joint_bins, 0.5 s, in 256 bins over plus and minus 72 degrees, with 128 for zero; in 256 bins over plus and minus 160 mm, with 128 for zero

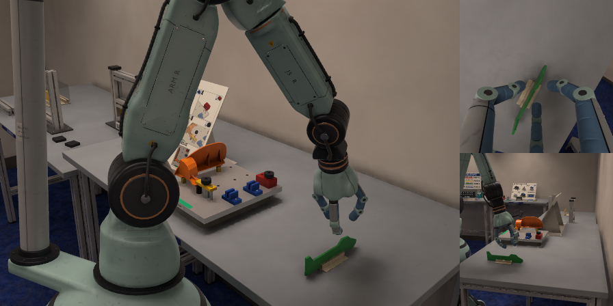R joints 50 9 132 40 23 30, 275 -295 94, 28 -12 -95, -41 -91 -1, 42, tips 0 -29 147, 25 14 146, -25 15 146. Torso joints 255. Base. Camera -623 -450 612, 84 39 -38, 43 -90 1

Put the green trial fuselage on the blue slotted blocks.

130 132 127 137 127 116 74 128 128 128 128 128 128 128 128 128 128 128 128 128
